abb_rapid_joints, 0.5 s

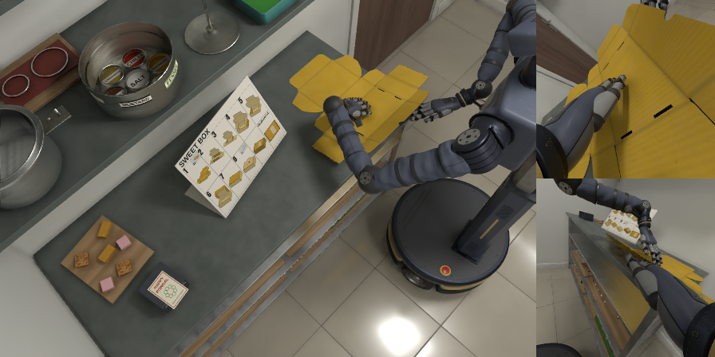R joints 50 55 -122 131 130 41 -61, 266 -46 827, 6 52 -85, 78 51 36, 29, tips 55 104 75, 26 140 101, 5 155 101, -18 144 98, -40 120 88. L joints 45 28 -51 78 80 -76 -64, 526 106 826, 0 4 -100, 10 99 4, 28, tips 56 -104 74, 29 -141 99, 6 -152 104, -18 -145 97, -39 -121 88. Torso joints 728. Base. Camera 43 1030 2392, 34 -31 -89, -79 -61 -9
T_ROB_R: MoveAbsJ [50.2,54.7,-122.2,131.3,129.9,40.8,-60.6], vmax, fine, tool0;
T_ROB_R: g_MoveTo 28.6;
T_ROB_R: Set_thumb [55.4,103.9,74.6];
T_ROB_R: Set_index [26.2,140.5,100.8];
T_ROB_R: Set_middle [5.1,154.5,101.1];
T_ROB_R: Set_ring [-18.2,143.6,98.3];
T_ROB_R: Set_little [-39.7,120.5,88.3];
T_ROB_L: MoveAbsJ [44.5,28.0,-51.1,77.8,80.0,-76.1,-64.2], vmax, fine, tool0;
T_ROB_L: g_MoveTo 27.6;
T_ROB_L: Set_thumb [55.7,-103.7,73.8];
T_ROB_L: Set_index [29.3,-141.1,99.3];
T_ROB_L: Set_middle [6.5,-151.5,104.1];
T_ROB_L: Set_ring [-17.8,-145.2,97.1];
T_ROB_L: Set_little [-39.3,-121.1,87.7];
Set_torso [728.1];
Set_base [0.0,0.0,0.0];

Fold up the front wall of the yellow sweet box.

T_ROB_R: MoveAbsJ [40.6,50.4,-121.8,123.1,113.0,48.9,-60.1], vmax, fine, tool0;
T_ROB_R: g_MoveTo 26.4;
T_ROB_R: Set_thumb [55.4,103.8,74.6];
T_ROB_R: Set_index [26.9,142.8,97.3];
T_ROB_R: Set_middle [4.9,151.2,103.5];
T_ROB_R: Set_ring [-18.0,145.2,96.3];
T_ROB_R: Set_little [-40.3,122.9,85.1];
T_ROB_L: MoveAbsJ [45.0,27.6,-52.5,77.4,78.1,-76.7,-63.8], vmax, fine, tool0;
T_ROB_L: g_MoveTo 12.2;
T_ROB_L: Set_thumb [55.7,-104.0,74.4];
T_ROB_L: Set_index [28.0,-133.2,106.1];
T_ROB_L: Set_middle [6.2,-148.3,107.2];
T_ROB_L: Set_ring [-17.9,-145.2,97.1];
T_ROB_L: Set_little [-39.4,-120.1,87.6];
